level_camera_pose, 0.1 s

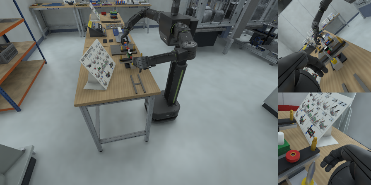R -135 571 1423, 24 91 -32, -80 0 -61, 41, tips 13 13 104, 20 66 105, 5 66 105, -8 34 55, -18 33 50. L 11 524 849, -8 94 33, 23 34 -91, 52, tips 13 -7 105, 20 -71 106, 6 -72 105, -9 -34 55, -18 -33 50. Base. Camera 1595, 1 67 74, 100 -2 0
R466643606524591468420500439041t500500500i500500500m500500500r500500500l500500500 L503631462492594533523534409052t500500500i500500500m500500500r500500500l500500500 B500500500

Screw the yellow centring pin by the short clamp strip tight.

R467644605524591468420500439038t500501500i500499500r500500499
